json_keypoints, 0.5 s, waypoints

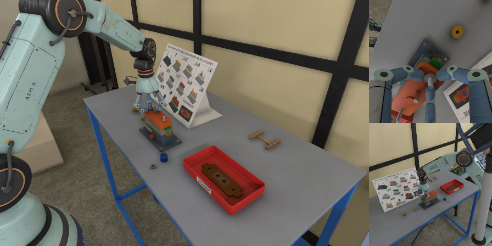R 444 332 104, -1 1 -100, 97 24 0, 24, tips 0 -21 132, 18 10 132, -17 9 132. Base. Camera 201 -495 568, 36 76 -53, 89 -45 -4
{"arm": {"points": [444.6, 331.2, 223.7, 422.4, 326.7, 103.8, 465.5, 337.5, 103.7], "thumb": [0.0, -21.0, 131.8], "index": [17.7, 9.8, 132.0], "middle": [-17.0, 9.5, 132.0]}, "base": [0.0, 0.0, 0.000]}

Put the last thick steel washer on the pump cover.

{"arm": {"points": [444.5, 328.1, 241.4, 417.9, 322.7, 121.7, 468.1, 334.7, 121.1], "thumb": [0.0, -24.1, 132.7], "index": [21.1, 12.5, 133.0], "middle": [-20.5, 11.8, 132.6]}, "base": [0.1, -0.1, 0.000]}
